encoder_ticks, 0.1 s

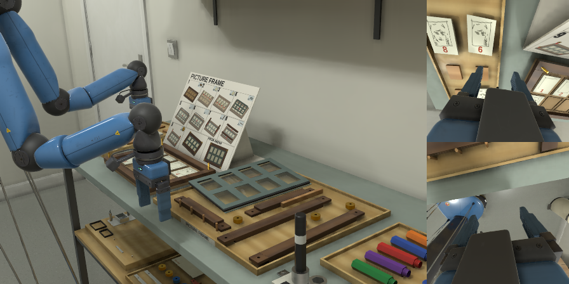R joints 26 9 104 0 -113 -48, 442 -394 941, 0 0 -100, 36 -93 0, 94. L joints 23 13 94 1 -108 -1, 479 379 919, -1 -1 -100, 36 -93 1, 64. Torso joints 761. Base. Camera 365 -1520 1470, 19 93 -31, 97 -22 -5
2348,2156,3227,2050,763,1506,94,2305,2199,3123,2054,816,2037,64,761,0,0,2048

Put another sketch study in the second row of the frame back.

2348,2156,3227,2050,763,1506,94,2338,2257,3039,2049,846,2006,64,761,0,0,2048
